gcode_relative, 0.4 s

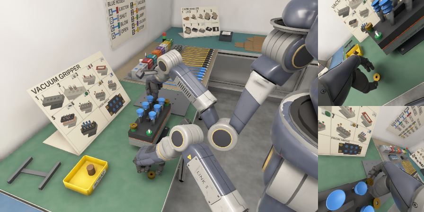R 513 -274 936, 1 0 -100, 75 -66 1, 17, tips 15 30 124, 24 60 125, 7 64 125, -9 40 59, -21 40 53. L 390 14 843, 0 0 -100, -100 0 0, 36, tips 16 -21 124, 24 -72 126, 6 -73 125, -10 -40 66, -21 -39 60. Base. Camera 194 401 1411, 32 -75 -57, -92 -40 0

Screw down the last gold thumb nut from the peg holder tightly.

T1 G91 G1 X-0.6 Y-0.5 Z0.1 A0.0 B-0.1 C-0.3 S16.6
T1 M100 (thumb) -2.0 -16.5 4.9
T1 M100 (index) 1.8 8.5 2.9
T1 M100 (middle) 0.5 9.8 4.2
T1 M100 (ring) -0.7 0.7 -0.2
T1 M100 (little) -0.2 0.5 -0.9
T2 G91 G1 X0.0 Y0.0 Z0.0 A0.0 B0.0 C0.0 S36.6
